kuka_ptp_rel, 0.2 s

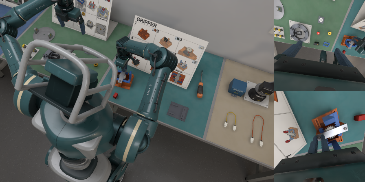R joints 115 -1 -129 82 -55 59 157, 464 25 69, 0 0 -100, -100 5 0, 13. L joints 117 56 -93 94 -72 109 -138, 444 302 281, -1 0 -100, 1 -100 0, 110. Torso joints 330. Base. Camera -153 -279 1040, 46 16 -87, 40 -92 4

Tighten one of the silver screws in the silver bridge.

R: PTP_REL {A1 0.27, A2 -0.14, A3 -0.43, A4 0.15, A5 0.54, A6 -0.57, A7 2.54}
R: GRIP(22.8)
